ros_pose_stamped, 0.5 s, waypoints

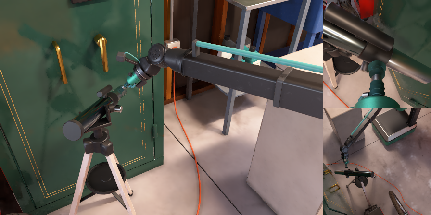R 974 505 729, 33 66 -68, 94 -20 27, 40. Camera 148 800 1340, 69 -38 -62, -49 -87 0
pose: {position: {x: 0.9738, y: 0.5054, z: 0.7290}, orientation: {x: -0.678, y: -0.615, z: -0.376, w: 0.144}}
gripper: {position: 0.0400}

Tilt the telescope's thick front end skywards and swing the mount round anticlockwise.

pose: {position: {x: 0.9519, y: 0.4621, z: 0.8005}, orientation: {x: -0.679, y: -0.615, z: -0.376, w: 0.144}}
